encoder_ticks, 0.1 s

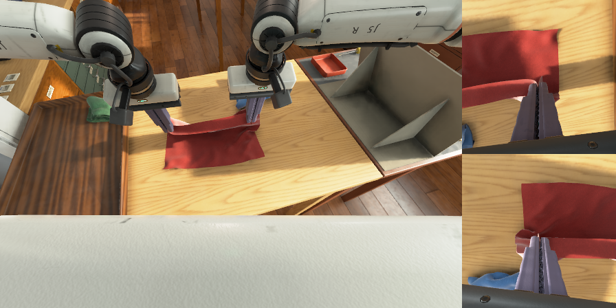R joints 101 23 -102 103 -93 77 -107, 474 -56 135, 21 2 -98, -11 99 0, 2. L joints 107 43 -110 118 -94 76 -96, 441 173 132, 20 3 -98, -15 99 0, 2. Torso joints 358. Base. Head 0 60. Camera 137 0 510, 50 0 -87, 0 -100 0
3196,2314,890,3216,985,2927,833,2,3270,2539,802,3395,976,2911,951,2,358,0,0,2048,2049,2730

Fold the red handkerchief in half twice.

3216,2310,911,3189,1021,2950,799,0,3307,2536,808,3372,1026,2926,917,0,356,0,0,2048,2049,2730
